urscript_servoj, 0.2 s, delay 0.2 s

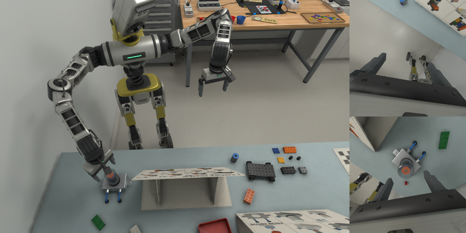R joints 101 25 -117 52 -68 79 160, 593 -246 164, 0 0 -100, 66 -75 0, 82. L joints -39 132 49 91 121 -92 31, 446 300 344, 0 0 -100, 0 -100 0, 110. Torso joints 484. Base. Camera 1018 -55 958, -61 18 -77, 30 95 -1
servoj([1.7587, 0.4449, -2.0466, 0.9019, -1.1838, 1.3786, 2.7999]) # right
rq_move(65) # right
servoj([-0.6720, 2.2990, 0.8610, 1.5876, 2.1191, -1.5987, 0.5443]) # left
rq_move(0) # left
set_torso([0.484])
set_base([0.000, 0.000, 0.0000])

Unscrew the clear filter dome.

servoj([1.7432, 0.4400, -2.0475, 0.9031, -1.1899, 1.3626, 2.7999]) # right
servoj([-0.6729, 2.3000, 0.8611, 1.5860, 2.1194, -1.5987, 0.5436]) # left
set_base([0.000, 0.000, 0.0001])
